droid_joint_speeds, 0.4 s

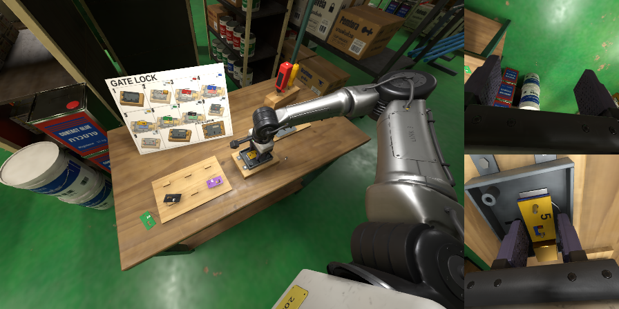R joints 103 68 -119 123 -98 73 -22, 413 -342 55, 3 -3 -100, 98 -21 4, 40. L joints 137 5 51 117 35 91 41, 46 519 444, 0 0 -100, 0 100 0, 94. Torso joints 307. Base. Head -39 58. Camera 213 -44 581, 41 -34 -85, -64 -77 0

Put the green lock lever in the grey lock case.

[0.01, 0.01, 0.01, 0.00, 0.01, 0.01, -0.01, 0.51, 0.00, 0.00, 0.00, 0.00, 0.00, 0.00, 0.00, 0.00, 0.000, 0.000, 0.000, 0.000, 0.00, 0.00]
